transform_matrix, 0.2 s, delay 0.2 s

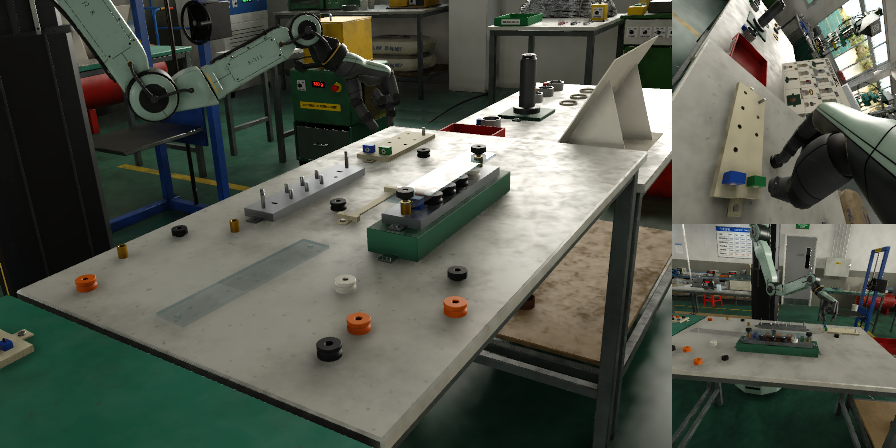R 445 539 85, 36 -3 -93, 34 93 10, 11, tips 19 35 149, 21 78 150, 8 52 89, -14 48 80. Base. Camera 1359 -638 435, -63 69 -37, 75 65 -6
matrix: -0.870 0.341 0.356 0.445 0.356 0.934 -0.025 0.539 -0.341 0.105 -0.934 0.085; gripper: 0.011; thumb: 0.019 0.035 0.149; index: 0.021 0.078 0.150; middle: 0.008 0.052 0.089; ring: -0.014 0.048 0.080
base: 0.000 0.000 0.000

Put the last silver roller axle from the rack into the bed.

matrix: -0.870 0.338 0.358 0.442 0.356 0.934 -0.017 0.624 -0.340 0.113 -0.934 0.085; thumb: 0.019 0.034 0.148; middle: 0.008 0.052 0.090; ring: -0.014 0.049 0.079
